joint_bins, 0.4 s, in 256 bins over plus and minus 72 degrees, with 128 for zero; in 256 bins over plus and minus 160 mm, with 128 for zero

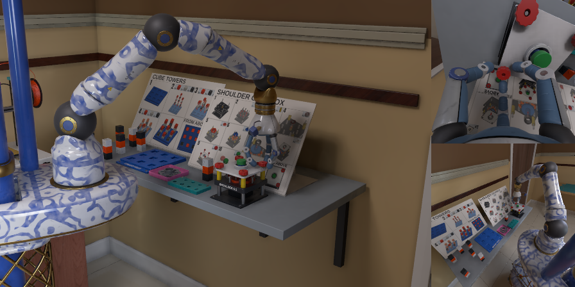R joints 30 40 24 84 -18 60 -102, 574 -129 111, 0 0 -100, -19 98 0, 38, tips 0 -27 147, 23 13 147, -24 14 147. Torso joints 497. Base. Camera -137 -1352 583, 40 87 -28, 91 -41 0

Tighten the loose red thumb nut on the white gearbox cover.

139 132 146 129 114 131 53 44 128 134 126 121 124 126 135 124 126 128 128 128 128
